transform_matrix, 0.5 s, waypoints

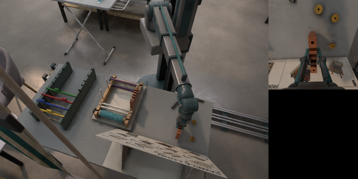R 131 775 91, 0 0 -100, -85 53 0, 18. Base. Camera 491 1188 1109, -13 -58 -81, -97 22 -1
matrix: -0.525 -0.851 -0.003 0.131 -0.851 0.525 0.001 0.775 0.000 0.003 -1.000 0.091; gripper: 0.018
base: 0.000 0.000 0.000

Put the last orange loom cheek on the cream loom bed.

matrix: -0.525 -0.851 0.003 0.232 -0.851 0.525 0.001 0.684 -0.002 -0.002 -1.000 0.202; gripper: 0.000
